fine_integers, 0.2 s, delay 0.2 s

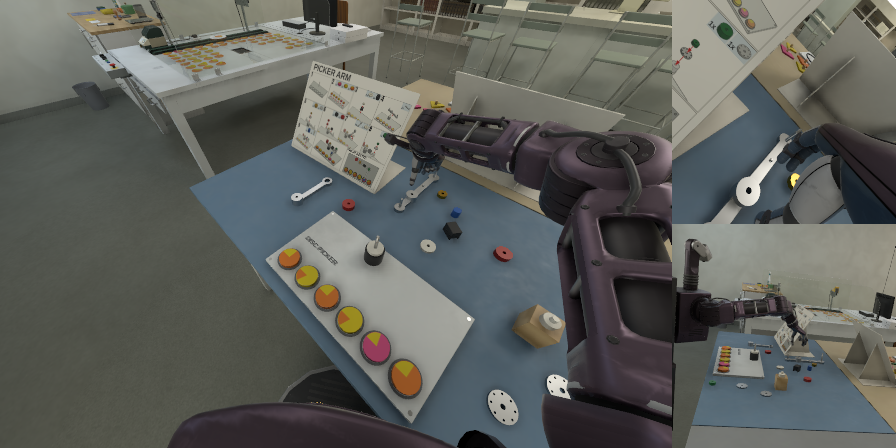R 666 -117 106, -1 0 -100, 90 -44 -1, 49, tips 13 8 105, 20 70 105, 5 70 105, -8 34 55, -18 33 50. Base. Camera 127 12 512, 62 12 -78, 19 -98 0
66620,-11685,10612,-26597,-16603,174,4924,1273,848,10471,1972,7031,10528,516,7032,10484,-840,3379,5534,-1824,3304,4953,0,0,0

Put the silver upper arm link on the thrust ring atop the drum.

68150,-12281,6880,-27830,-14629,92,4973,1278,854,10472,1976,7008,10533,510,7022,10487,-843,3352,5493,-1787,3304,4906,-7,1,0
